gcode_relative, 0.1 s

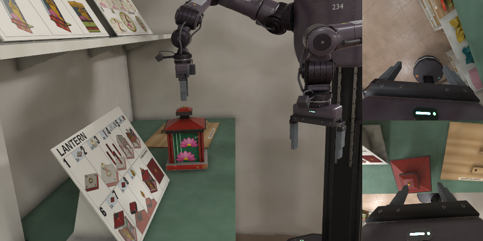R 471 -383 254, 1 0 -100, -74 -67 -1, 76. L 503 145 160, 0 0 -100, 0 -100 0, 110. Base. Camera 1336 541 479, -65 -72 -25, -73 68 -7

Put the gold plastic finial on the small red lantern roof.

T1 G91 G1 X-17.4 Y-14.1 Z-0.5 A0.0 B-0.3 C-0.9 S76.5
